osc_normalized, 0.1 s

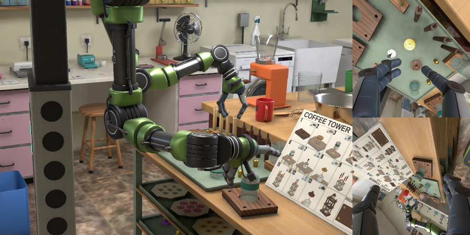R 379 -442 226, 57 54 -62, -81 22 -55, 126, tips 0 -75 146, 12 74 147, -12 74 147. L 590 195 187, 0 -1 -100, 70 -71 0, 40, tips 0 29 145, 12 -28 147, -12 -28 146. Base. Camera -198 -1606 725, 28 92 -27, 96 -29 2

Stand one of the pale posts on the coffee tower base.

[0.000, 0.000, 0.000, 0.000, 0.000, 0.000, -1.00, 0.000, 0.000, 0.000, 0.000, 0.000, 0.000, 0.000, 0.000, 0.000, 0.060, 0.115, 0.000, 0.000, 0.004, 0.044, 0.36, 0.000, 0.000, 0.000, 0.000, 0.000, 0.000, 0.000, 0.000, 0.000, 0.000, 0.000, 0.000]
